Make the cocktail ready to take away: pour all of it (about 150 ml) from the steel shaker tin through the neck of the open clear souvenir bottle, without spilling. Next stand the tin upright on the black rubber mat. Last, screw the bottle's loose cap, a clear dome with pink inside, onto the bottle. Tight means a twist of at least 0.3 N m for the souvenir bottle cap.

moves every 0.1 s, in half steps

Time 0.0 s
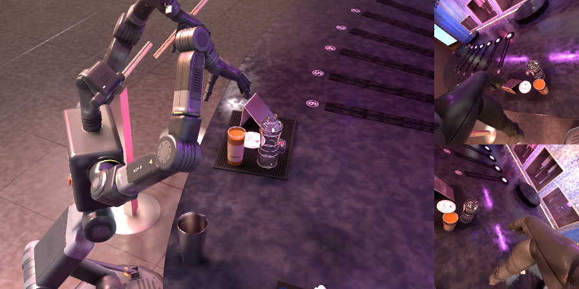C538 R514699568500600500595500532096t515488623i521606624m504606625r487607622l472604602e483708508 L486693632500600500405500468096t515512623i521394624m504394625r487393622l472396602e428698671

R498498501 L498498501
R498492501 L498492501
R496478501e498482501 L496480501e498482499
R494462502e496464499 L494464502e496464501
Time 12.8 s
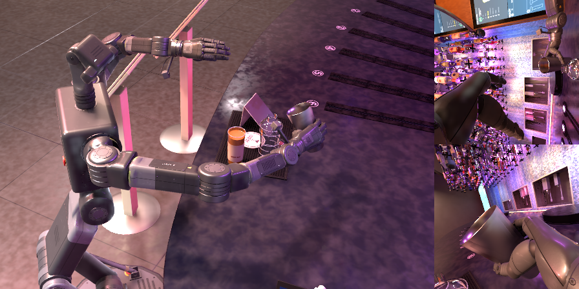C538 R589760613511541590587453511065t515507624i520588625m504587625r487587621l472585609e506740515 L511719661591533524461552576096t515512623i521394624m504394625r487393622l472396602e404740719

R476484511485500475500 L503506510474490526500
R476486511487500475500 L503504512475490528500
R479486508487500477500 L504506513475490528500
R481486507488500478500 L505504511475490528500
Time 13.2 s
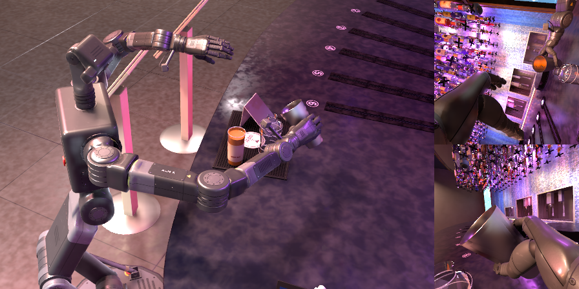C538 R586758615518548586578440517065t515507624i520588625m504587625r487587621l472585609e506746512 L512721663582554522446557562096t515512623i521394624m504394625r487393622l472396602e407737719

R483486507490500480500 L505506511475492528500
R485488504490500480500 L504504513475492528500
R487488504491500482500 L504506513475492528500
R487488504491498484500 L504506513475494528500
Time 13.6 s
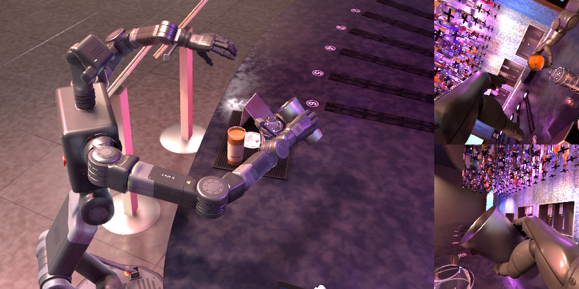C538 R584756616525551583570432521066t515507624i520588625m504587625r487587621l472585609e505751511 L513723666568572514432555549096t515512623i521394624m504394625r487393622l472396602e410735718

R487490504492498486500 L504506513475494530500
R490490501492500488500 L504506515475492530500
R492492500494500487500 L503506512475492528500
R492490500495500489500 L505508511475492528500
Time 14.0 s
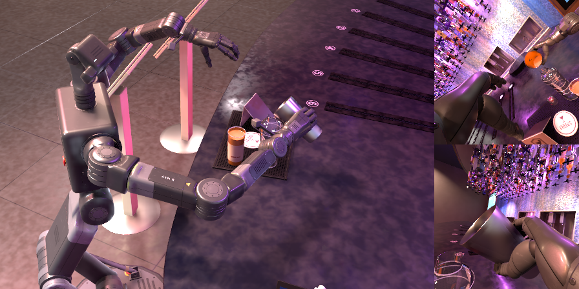C538 R582755616529552580563427525066t515507624i520588625m504587625r487587621l472585609e505753511 L513726669551586502419547535096t515512623i521394624m504394625r487393622l472396602e413733717

R492490502495500489500 L504508513476492527500
R494490502495500491500 L503506512480494524500
R494494500496500493500 L501504510484496519500
R494492500496500495500 L500502506489496513500
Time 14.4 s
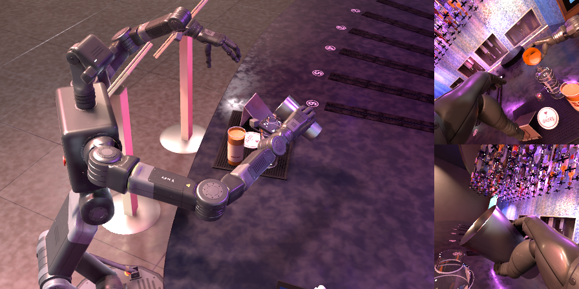C538 R582754617532553579559424527066t515507624i521588625m504587625r487587621l472585609e505754511 L514728671537593492411538526096t515512623i521394624m504394625r487393622l472396602e416732716

R496492499496500495500 L499502502494496508500
hold
Rt500543491l501497500 L498498499500500500500
R495496497499500498500
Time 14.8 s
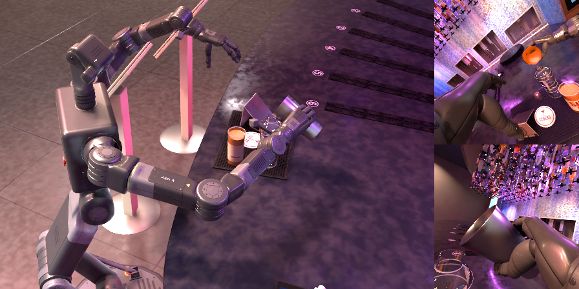C538 R582754617533553578558423528066t515507624i521588625m504587625r487587621l472585609e505754511 L514728671535593490410536525096t515512623i521394624m504394625r487393622l472396602e417732715

hold
Rl500499500
hold
hold
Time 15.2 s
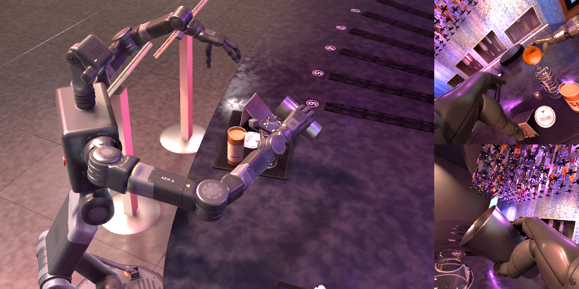C538 R582754617533553578557423528066t515507624i521588625m504587625r487587621l472586608e505754511 L514728671535593490410536525096t515512623i521394624m504394625r487393622l472396602e417732715

hold
R495496497 L497498497
R493496496 L495496495
hold
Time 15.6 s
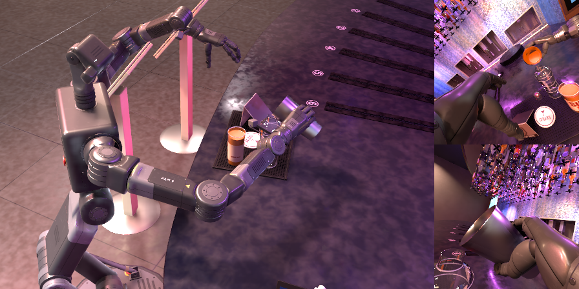C538 R581754617533553578557423528066t515507624i521588625m504587625r487587621l472586608e504754510 L514728671535593490410536525096t515512623i521394624m504394625r487393622l472396602e417732715

hold
R497494497
hold
hold
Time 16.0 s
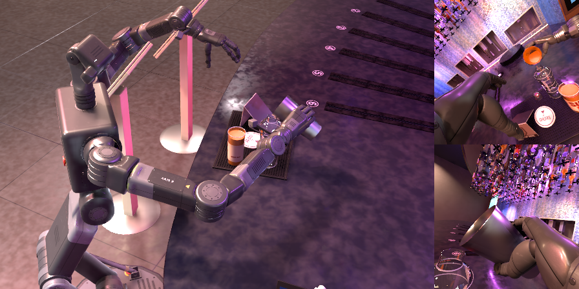C538 R581754616533553578557423528066t515507624i521588625m504587625r487587621l472586608e504754510 L514728671535593490410536525096t515512623i521394624m504394625r487393622l472396602e417732715

L497498497
R496496499499500498500
hold
R496496501497500497500
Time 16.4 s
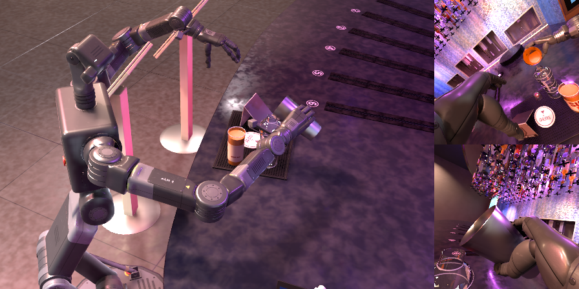C538 R581754616534553578557423528066t515507624i521588625m504587625r487587621l472586608e504755510 L514728670535593490410536525096t515512623i521394624m504394625r487393622l472396602e417732715

R498494501496500495500
R498494501496500495500t504546489i500473497m500485498r500494500l500495501
R498496499498500494500
R496496499498500494500
